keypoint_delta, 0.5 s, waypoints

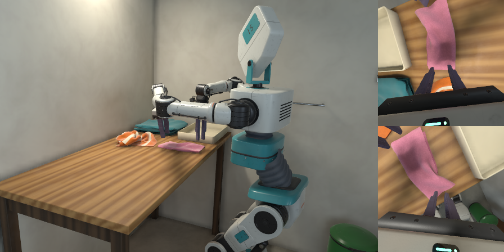R 78 414 1497, 0 100 2, 88 -1 47, 22. L -120 412 1550, 13 97 21, -37 25 -90, 43. Base. Camera 1290, 1 23 97, 100 -4 0

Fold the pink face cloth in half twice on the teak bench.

R485497466500501522495492544 L482499463520496530514484518
